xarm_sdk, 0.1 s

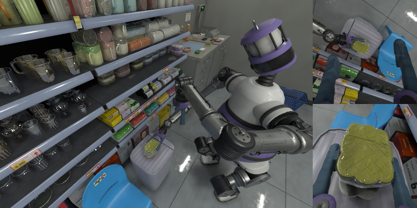R 596 -115 498, 67 61 -42, 67 -75 0, 86. L 444 -28 892, 0 0 -100, 0 100 0, 100. Camera 653 505 1436, -11 -77 -63, -99 14 -1
right.set_servo_cartesian([595.9, -114.7, 497.7, -179.5, -65.0, 41.4])
right.set_gripper_position(729)
left.set_servo_cartesian([444.5, -28.1, 892.2, 180.0, 0.0, -180.0])
left.set_gripper_position(850)

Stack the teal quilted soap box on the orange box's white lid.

right.set_servo_cartesian([595.8, -114.6, 494.9, -179.5, -65.0, 41.3])
right.set_gripper_position(552)
left.set_servo_cartesian([444.5, -28.0, 892.5, 180.0, 0.0, -180.0])
